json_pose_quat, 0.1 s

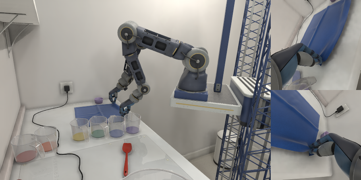R 753 -58 27, 0 0 -100, 94 34 0, 0, tips 13 32 106, 22 41 105, 7 43 105, -8 34 49. L 574 146 28, 0 0 -100, -95 -30 0, 0, tips 11 -33 105, 17 -37 103, 6 -44 106, -9 -34 49. Camera 189 1112 494, 31 -91 -28, -95 -32 2
{"right": {"position": [0.753, -0.058, 0.027], "rotation": [0.002, -0.574, -0.819, 0.001], "gripper": 0.000, "thumb": [0.013, 0.032, 0.106], "index": [0.022, 0.041, 0.105], "middle": [0.007, 0.043, 0.105], "ring": [-0.008, 0.034, 0.049]}, "left": {"position": [0.574, 0.146, 0.028], "rotation": [0.000, 0.806, -0.591, -0.001], "gripper": 0.000, "thumb": [0.011, -0.033, 0.105], "index": [0.017, -0.037, 0.103], "middle": [0.006, -0.044, 0.106], "ring": [-0.009, -0.034, 0.049]}}

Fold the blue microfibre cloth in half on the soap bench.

{"right": {"position": [0.763, -0.050, 0.050], "rotation": [0.002, -0.574, -0.819, 0.000], "thumb": [0.016, 0.059, 0.094], "index": [0.016, 0.029, 0.100], "middle": [0.004, 0.032, 0.100], "ring": [-0.008, 0.035, 0.048]}, "left": {"position": [0.582, 0.154, 0.050], "thumb": [0.015, -0.058, 0.094], "index": [0.016, -0.029, 0.099], "middle": [0.004, -0.032, 0.100], "ring": [-0.009, -0.034, 0.048]}}
